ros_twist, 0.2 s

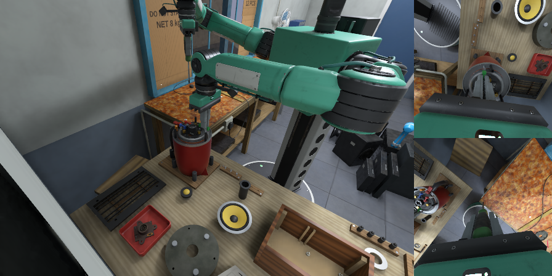R 499 -296 402, 0 0 -100, -26 -97 0, 29. L 573 24 236, 0 0 -100, 91 42 0, 3. Base. Camera 837 515 602, -39 -69 -61, -88 46 4

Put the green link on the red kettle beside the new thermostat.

right_twist: {linear: {x: 0.000, y: 0.000, z: 0.000}, angular: {x: 0.00, y: 0.00, z: 0.00}}
right_gripper: {position: 0.000}
left_twist: {linear: {x: 0.000, y: 0.000, z: 0.000}, angular: {x: 0.00, y: -0.02, z: -0.03}}
left_gripper: {position: 0.000}
cmd_vel: {linear: {x: 0.000, y: 0.000}, angular: {z: 0.00}}
